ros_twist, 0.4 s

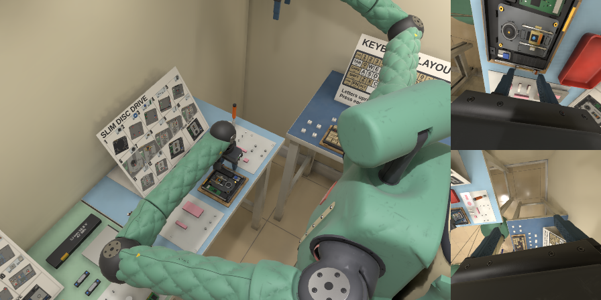R 543 -718 1226, 0 0 -100, 0 -100 0, 110. L 528 -233 847, -3 -17 -98, 99 -12 0, 47. Camera 173 535 1978, 27 -57 -78, -90 -44 0

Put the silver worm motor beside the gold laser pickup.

right_twist: {linear: {x: -0.001, y: 0.000, z: 0.001}, angular: {x: 0.00, y: 0.00, z: 0.00}}
right_gripper: {position: 0.110}
left_twist: {linear: {x: 0.003, y: 0.064, z: -0.021}, angular: {x: 0.00, y: 0.00, z: 0.00}}
left_gripper: {position: 0.041}
